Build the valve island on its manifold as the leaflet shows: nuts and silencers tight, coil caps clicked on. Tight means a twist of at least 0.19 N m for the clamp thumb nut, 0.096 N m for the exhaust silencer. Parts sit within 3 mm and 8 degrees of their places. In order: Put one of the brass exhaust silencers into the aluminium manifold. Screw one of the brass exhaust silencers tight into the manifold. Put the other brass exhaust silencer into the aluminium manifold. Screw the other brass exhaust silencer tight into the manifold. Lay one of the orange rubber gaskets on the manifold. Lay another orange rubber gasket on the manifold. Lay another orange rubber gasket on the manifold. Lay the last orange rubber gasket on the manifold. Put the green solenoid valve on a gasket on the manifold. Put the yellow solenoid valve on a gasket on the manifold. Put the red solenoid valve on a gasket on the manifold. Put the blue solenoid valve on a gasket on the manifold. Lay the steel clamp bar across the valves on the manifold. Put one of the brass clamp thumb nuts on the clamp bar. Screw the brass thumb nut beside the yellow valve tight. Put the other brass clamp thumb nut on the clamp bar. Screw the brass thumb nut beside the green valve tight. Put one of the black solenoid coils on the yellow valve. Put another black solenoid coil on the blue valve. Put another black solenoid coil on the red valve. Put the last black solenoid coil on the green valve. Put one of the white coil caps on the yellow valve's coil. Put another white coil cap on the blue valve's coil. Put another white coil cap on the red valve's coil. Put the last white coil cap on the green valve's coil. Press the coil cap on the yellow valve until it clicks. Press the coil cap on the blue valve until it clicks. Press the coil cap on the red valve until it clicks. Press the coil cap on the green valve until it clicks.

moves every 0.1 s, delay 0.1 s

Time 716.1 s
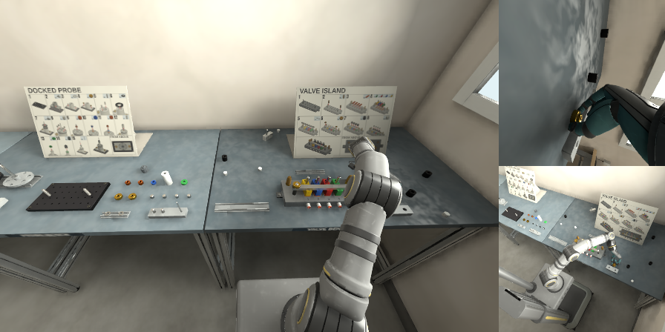C544 R627635345502570429600499501011t512523605i513557605m505537563e565578309

Rm500500497
Rt501508498i501492498m500500497
Rt501504499i501495499
Rt500503499i500496499m500500497
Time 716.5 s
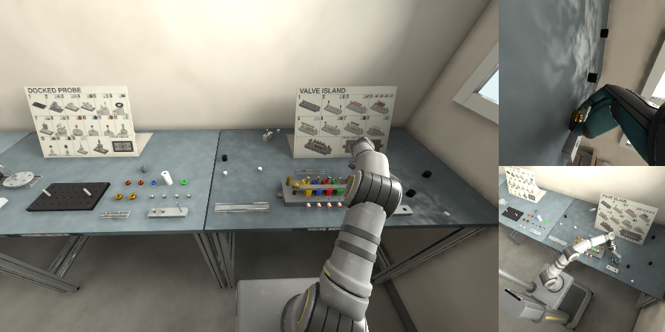C544 R627635345502570429600499501010t513524604i513556605m505537559e565578309

Ri500496499
hold
hold
R500497500
R500493500
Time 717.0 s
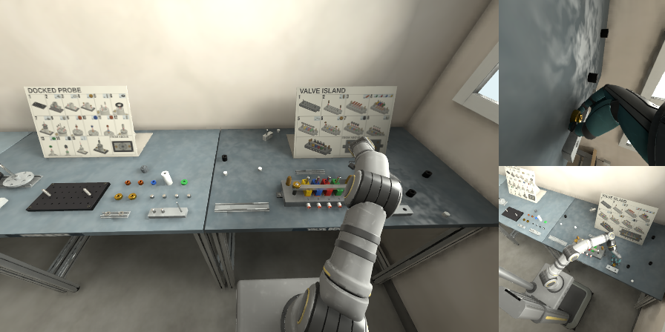C544 R627635345502570429600499501011t513523604i513556605m505537556e565578309

R500488500
R500483500
R500473500
R500466499501500500500e500490492
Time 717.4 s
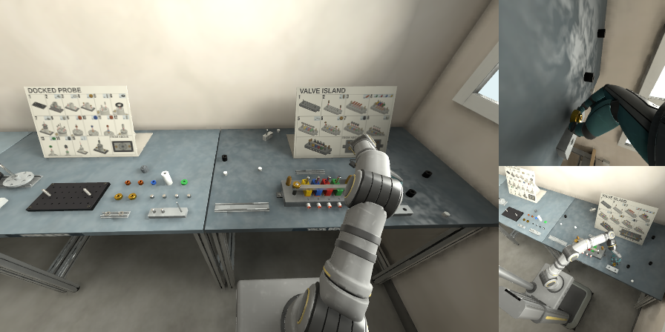C544 R627632345502570429600499501011t513523604i513556605m505537556e564577309

R500470499507497503500
R500482498513495505500
R500491498518493507500
R500496498520492508500t500505499
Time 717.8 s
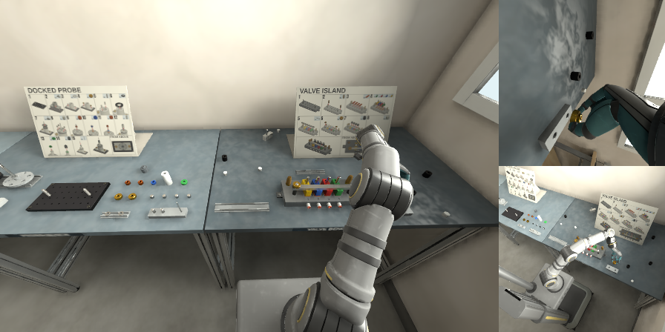C544 R627623345502575434600501504011t513523604i513556605m505537556e564572304

R500496498521491509500t500506499i501495499
R501497498522491509500t500507499i501494499m500500499
R501496498522492509500t500508498i501492498m500501498
R501497497522492509500t500509498i501491498
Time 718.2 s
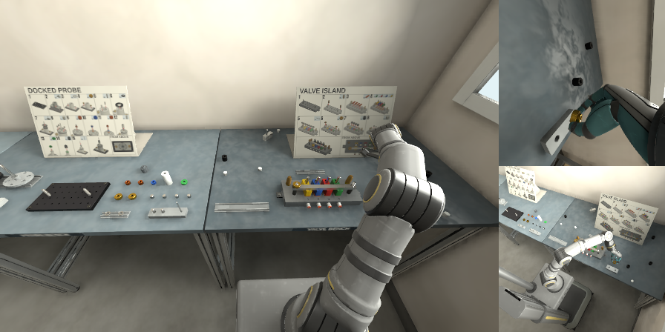C544 R627622345500588453599508515011t512523604i513556605m505537556e563562294

R501497497521492509500t501510497i502490497m500501498
R501497497521492509500
R501497498521492509500i501489497
R501497498522492509500
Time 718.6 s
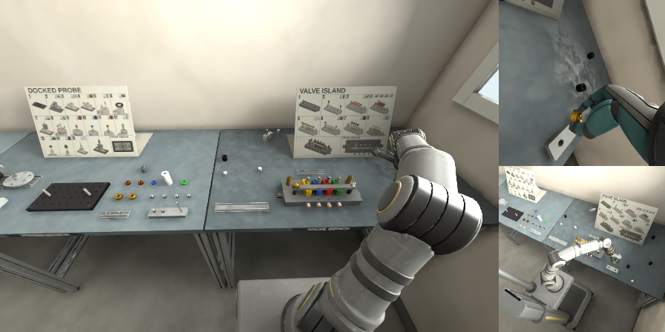C544 R627622345494597476595513527011t512524604i514556605m505538553e561556284

R501497498522491509500
R501498498522491508500
R501498497521492508500
R502499497521492509500
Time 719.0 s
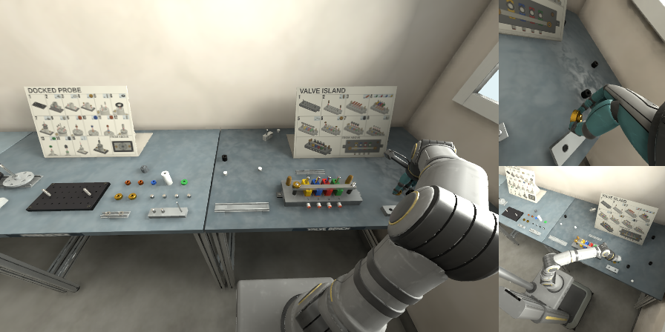C544 R627621345485599500591514540011t512524604i512556605m505538553e559553276

R502499498521492509500
R502499498521492509500
R502499498522492509500
R502500498522491509500
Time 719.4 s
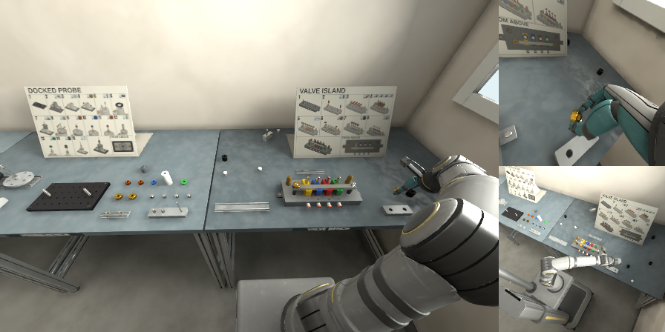C544 R627621345474594521585512551011t512524604i512556605m505538553e560552271

R502500498522491509500e520506481
R501500498522491509500
R501499498522492509500
R502499499521492508500
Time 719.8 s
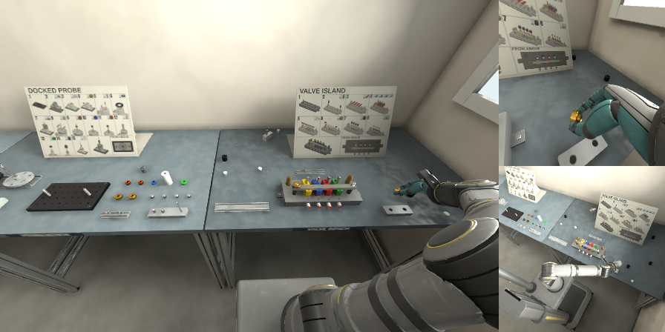C544 R627621345462583540579506562011t512524604i512556605m505538553e566554265

R501499500515494506500
R501500500508497503500t501509498i502491498
R500500501t500508498i501492498
Rt500504499i501496499
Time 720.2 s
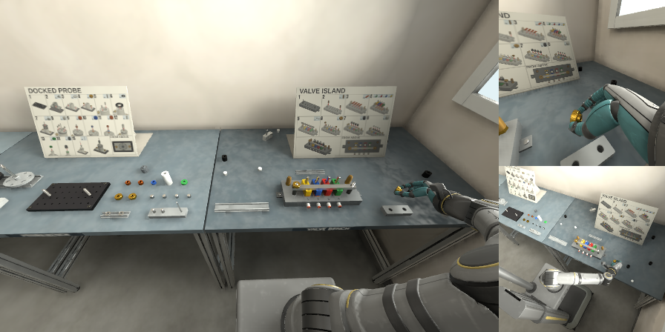C544 R627620345453571552574499568011t512524604i513556605m505538553e572557260

Rm500499502
Ri501495499
Rm500499502
hold
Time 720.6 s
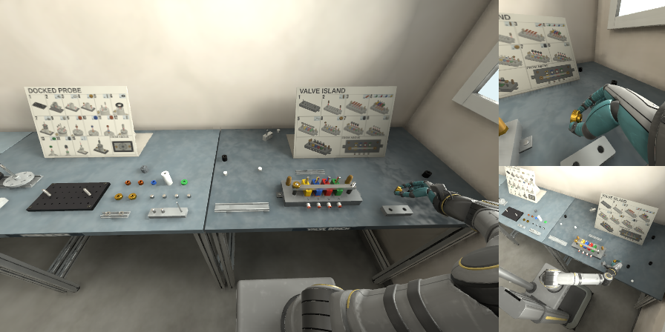C544 R627620345453571553574499568011t512523604i513556605m505537555e572557260

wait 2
R503504514
R506509527
R508513538
R509515541t501505499m500500501
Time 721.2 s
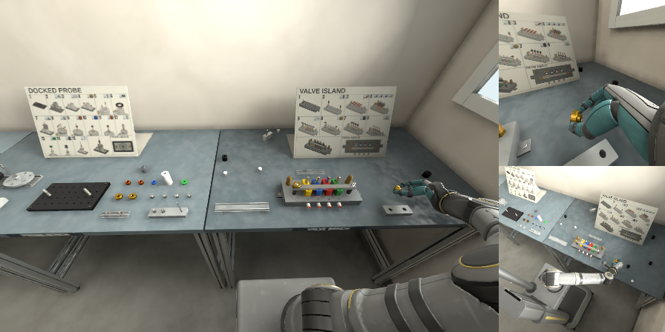C544 R628621349453571552574499568011t512523604i513556605m505537555e575559261

R509515541500500499500t501506499i501493498
R509516540t501507499i501492498m500501500
R509515540t501509498i501491498m500501498
R509513538499501499500t502510498i501491498
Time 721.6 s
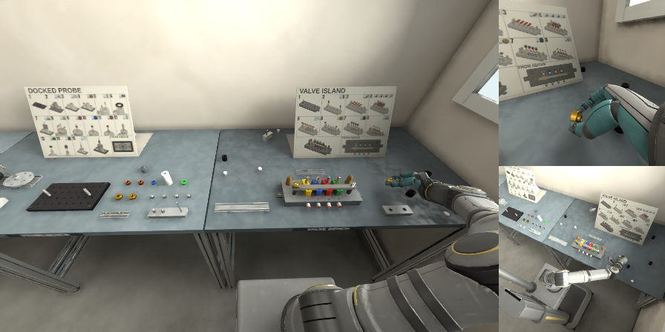C544 R631626362453571552573499568011t512523604i513556605m505537556e582566268

R506509528t502511497i501490497m500500498
hold
hold
Rt501507498i501493498
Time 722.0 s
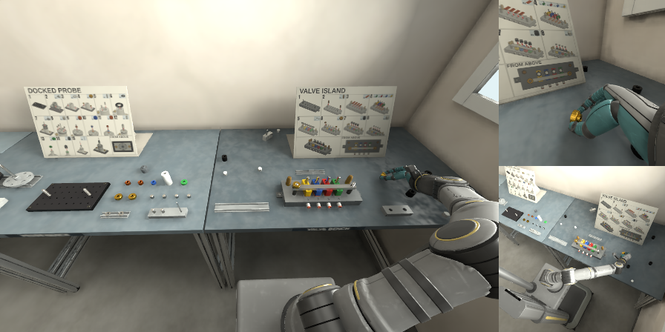C544 R633630372454572551574499568010t512524604i513556605m505538553e586571275

Rt500504499i501496499
Rm500500502
R500502500
R500506500
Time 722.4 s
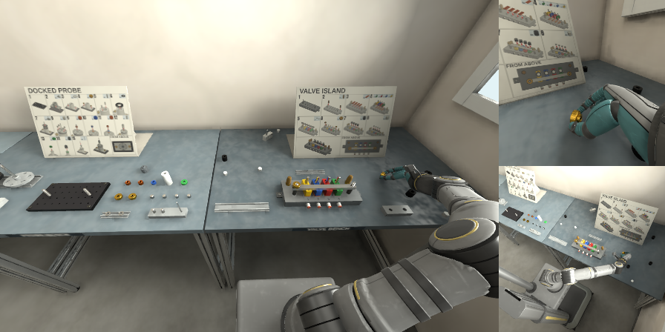C544 R634630372454572552574499567011t512523604i513556605m505537553e586571276

R500509500
R500509501
R500507501
R500506501
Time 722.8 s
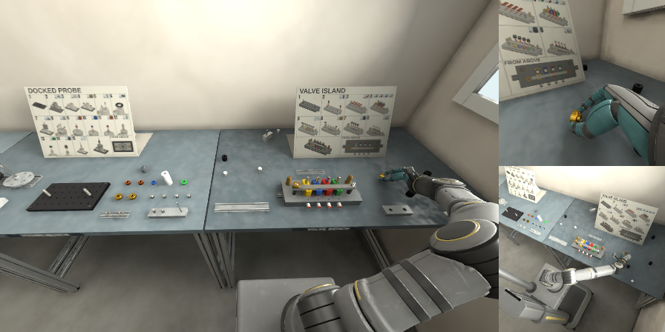C544 R634633372454572552574499567011t512523604i513556605m505537555e587572275

hold
R500502501
Rt500502500i500497500
Rt499500500i499500500
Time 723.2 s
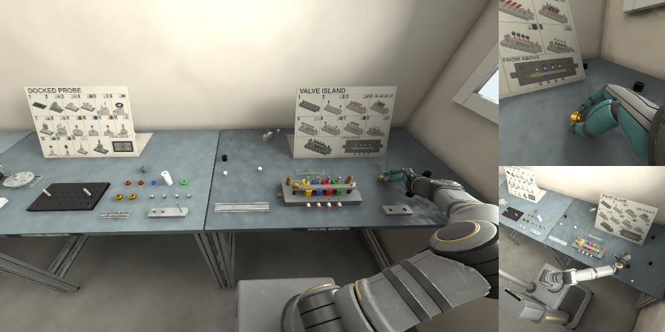C544 R634634372454572552574499567011t512523604i513556605m505537555e587573276

R500501500t500499500i500501500
Rt500498500i500502500
Rt500498500i500502500
Rt500497500i500503500
